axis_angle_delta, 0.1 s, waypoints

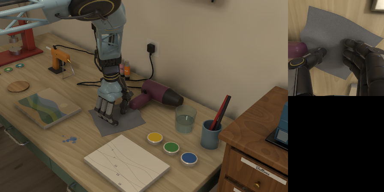R 740 -33 775, 9 0 -100, -100 0 -9, 43, tips 0 -37 176, 30 30 177, 0 30 177, -30 32 177. Camera 40 -830 1534, 62 57 -53, 69 -73 2

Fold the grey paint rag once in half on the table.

position: -2.2 0.0 -0.5; rotation: 0.25 -0.96 0.15 0.2; gripper: 5.1; thumb: 0.0 0.0 0.0; index: 0.0 0.7 0.2; middle: 0.0 0.8 0.2; ring: 0.0 0.5 0.2
